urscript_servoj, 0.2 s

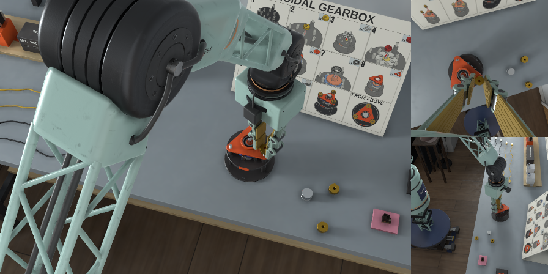R joints 17 40 102 0 38 -169, 771 -227 136, 0 0 -100, -46 -89 0, 24. Torso joints 165. Camera 158 -328 1204, 48 19 -86, 29 -96 -6
servoj([0.2963, 0.6909, 1.7815, -0.0029, 0.6703, -2.9546])
rq_move(220)
set_torso([0.165])

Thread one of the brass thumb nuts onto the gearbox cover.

servoj([0.2968, 0.6978, 1.7837, -0.0026, 0.6600, -2.9548])
rq_move(237)
